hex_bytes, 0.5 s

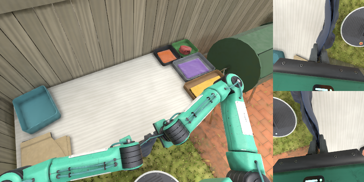R 113 720 203, -19 95 23, -42 -29 86, 7. L -21 721 139, -7 95 30, 42 30 -86, 7. Base. Camera 1067, 2 85 53, 100 -2 0

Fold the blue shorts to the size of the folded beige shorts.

7A76F2CA595B80D801EF379791FC786A57EF7E8EE4800800800
